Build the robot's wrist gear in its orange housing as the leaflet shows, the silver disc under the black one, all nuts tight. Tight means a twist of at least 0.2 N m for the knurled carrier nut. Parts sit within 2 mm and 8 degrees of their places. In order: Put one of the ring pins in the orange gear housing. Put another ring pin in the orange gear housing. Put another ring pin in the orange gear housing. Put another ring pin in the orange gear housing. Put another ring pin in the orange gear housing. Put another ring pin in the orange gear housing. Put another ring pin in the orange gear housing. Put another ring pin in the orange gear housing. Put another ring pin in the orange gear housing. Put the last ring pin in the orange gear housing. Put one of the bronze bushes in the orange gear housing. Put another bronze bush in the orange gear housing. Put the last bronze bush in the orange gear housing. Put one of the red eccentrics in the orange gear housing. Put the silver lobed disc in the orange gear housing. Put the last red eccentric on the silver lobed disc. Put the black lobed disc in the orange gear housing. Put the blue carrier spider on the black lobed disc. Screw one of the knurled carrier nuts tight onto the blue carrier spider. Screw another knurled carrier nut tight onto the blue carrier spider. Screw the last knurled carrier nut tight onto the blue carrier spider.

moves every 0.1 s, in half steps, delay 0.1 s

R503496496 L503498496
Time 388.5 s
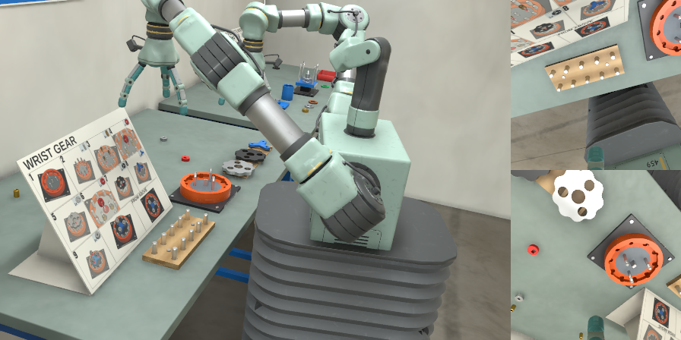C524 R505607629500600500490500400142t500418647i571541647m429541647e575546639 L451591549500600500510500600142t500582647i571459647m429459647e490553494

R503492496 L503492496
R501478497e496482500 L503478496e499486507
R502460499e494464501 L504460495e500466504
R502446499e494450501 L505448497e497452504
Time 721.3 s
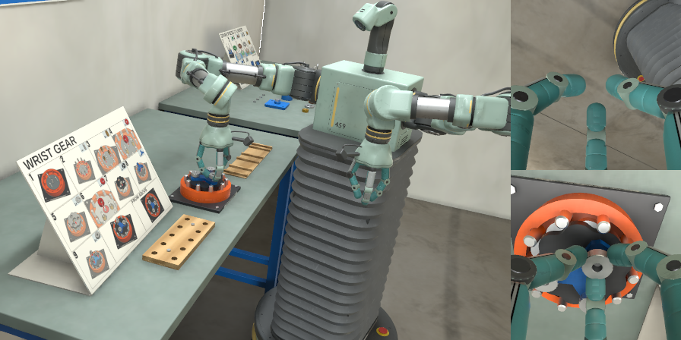C524 R486652587500600500434500424020t500483646i517510646m485508646e461591652 L583636541500600500425500566021t500518646i516491647m484491647e651571525

Ri488494494m513494494
R501496502t500511495i486492492m515493492
R501496502t500512495i485492492m516492492
hold
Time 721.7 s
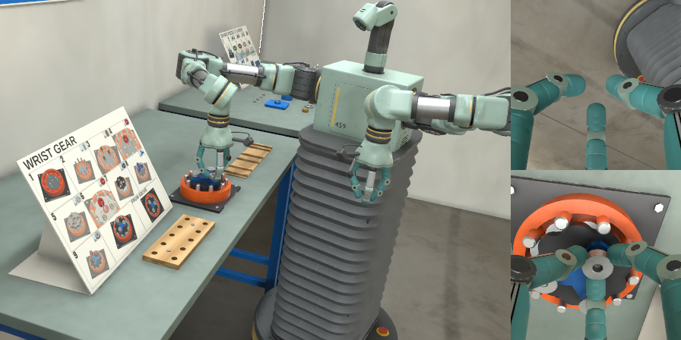C524 R486652587500600500434500424020t500483646i517510646m485509646e461591652 L583636541500600500425500566021t500518646i516491647m484491647e651571525

hold
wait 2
R501498502498546501500t500509496i487493494m513493494
R501498502498594501500
R501498502500632500500m513493493
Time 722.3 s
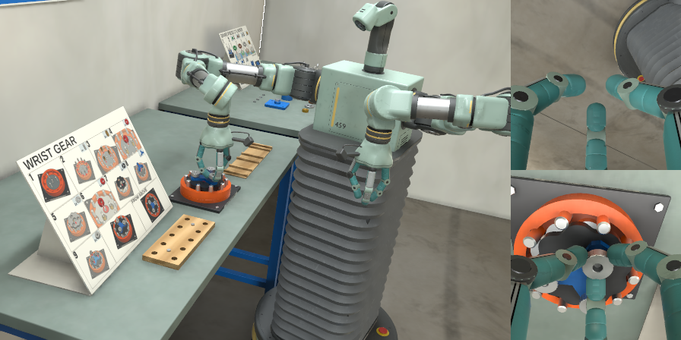C524 R486652587500600500431500428020t500483646i517509646m485509646e461591652 L583636541500600500425500566021t500518646i516491647m484491647e651571525

R501498502500642500500t500510495i485493492m513492492
R501498502500644500500t500512494i483492491m515491491
R501498502500642500500t500514493i481492490m516490491
R501498502500642500500t500515493i480491489m517490490
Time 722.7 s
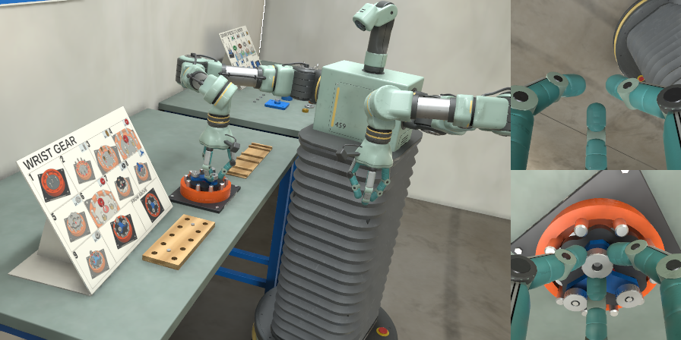C524 R486652587500600500400500500020t500483646i518509646m486509646e460595652 L583636540500600500425500566021t500518646i516491647m484491647e651571525

R499498503500642500500
R499498503501644502500e502534495
R499498503501644502500
R499498503501644502500
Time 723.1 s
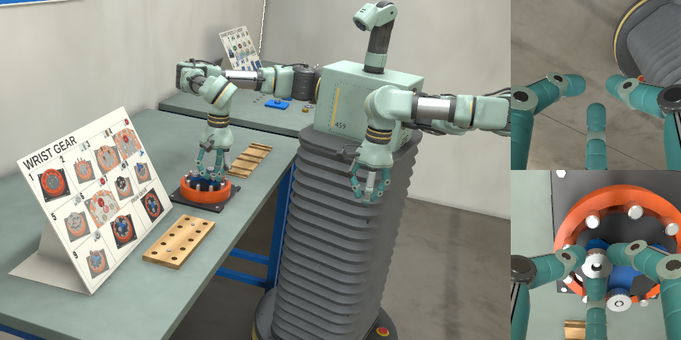C524 R486652586500600500434500575020t500483646i517509646m486508646e460600652 L583636540500600500425500566021t500518646i516491647m484491647e651571525

R499498503500644500500
R498498505500642500500
R498498505500642500500
R500498504501642502500i482492490e506538490
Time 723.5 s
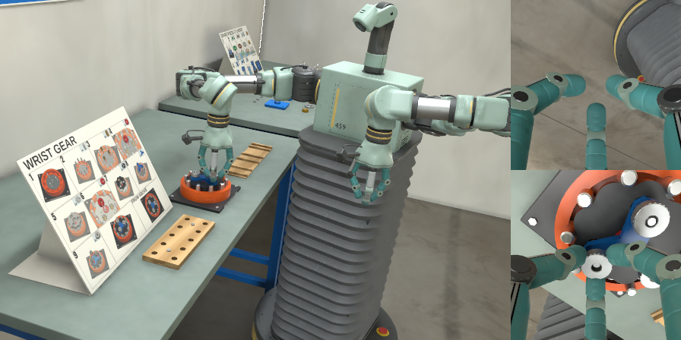C524 R486652586501600500513500599019t500483646i517509646m485508646e461605651 L583636540500600500425500566021t500518646i516491647m484491647e651571526

R500498504501644502500
R500498504500642500500
R501498506500638500500
R501498506502636499500e505520493
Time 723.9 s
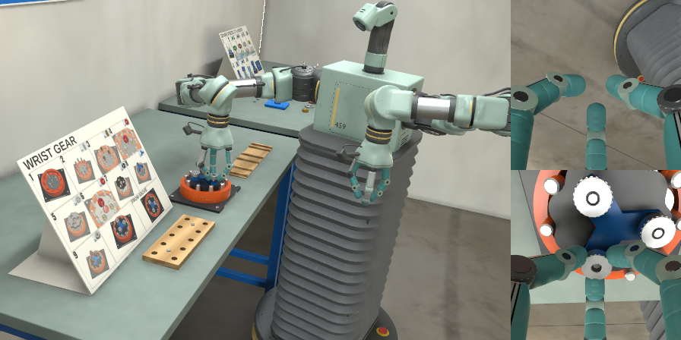C524 R486652586500600500583500555019t500483646i516510646m484508646e462611650 L583636540500600500425500566021t500518646i516491647m484491647e651571525

R503498505502636499500e503510494
R503498505502636499500e502500495
R503498505500636500500e501500497
R503498505500636500500i484490490m520491489e502500495
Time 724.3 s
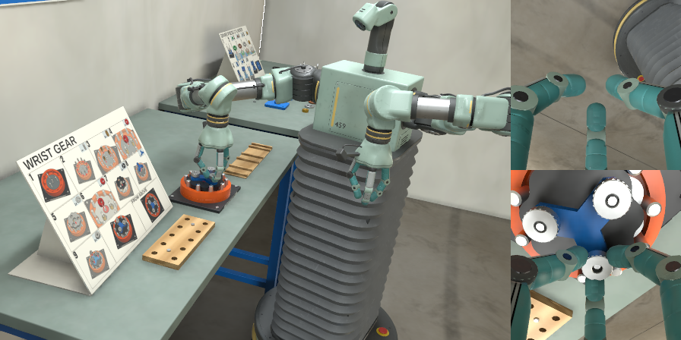C524 R486652586500600500597500477019t500484646i516510645m484508646e462614650 L583636540500600500425500566021t500518646i516491647m484491647e651571525

R504498503500636500500e502502495
R504498503502636499500e502504495
R504498503500636500500
R504498503500636500500
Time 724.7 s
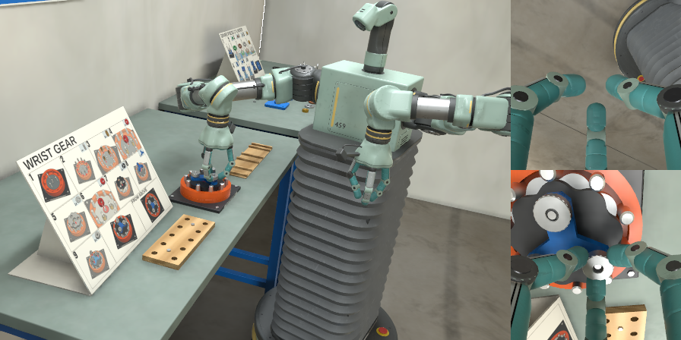C524 R486652587500600500550500414019t500484646i517510646m485509646e462614650 L583636541500600500425500566021t500518646i516491647m484491647e651571525

R503498501500638500500
R503498501499616498500
R503498501500572500500t500513493i481491490m519489489
hold
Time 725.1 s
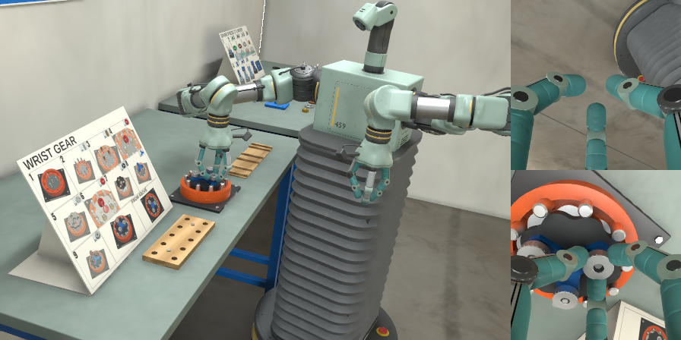C524 R486652587500600500473500404019t500484646i517509646m485509646e463618648 L583636541500600500425500566021t500518646i516491647m484491647e651571525

R501498502500506500500t500509496i486494494m512492494
hold
hold
hold
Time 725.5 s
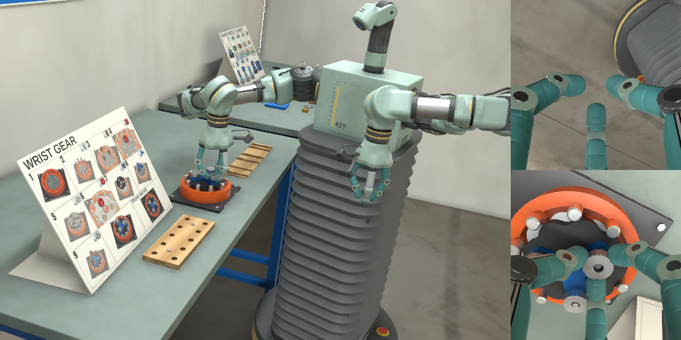C524 R486652587500600500461500408020t500484646i517510646m485509646e464619648 L583636541500600500425500566021t500518646i516491647m484491647e651571525

R501498502500498500500t500505498i493497497m507496497
R501498502500490500500t500501500i500499500m501500500e497488499
R501498502500452500500t500499500i501501500m499501500e495478503
R501498502500408500500t500497500i502501500m498501500e490460508
R503498501500374500500t500496500i503502500m497502500
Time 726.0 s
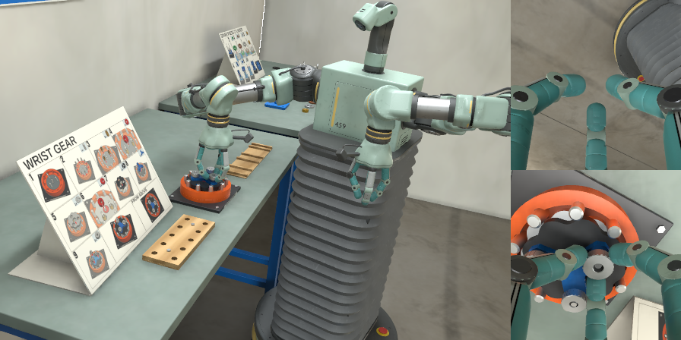C524 R486652587500600500468500405023t500483647i518511646m484510647e463617648 L583636541500600500425500566021t500518646i516491647m484491647e651571525

R503498501500362500500t500496500i503502500
R503496501500360500500t500497500i502501500m497502500
R501496502500358500500t500497500i500499500
R500496500499358498500i499499500
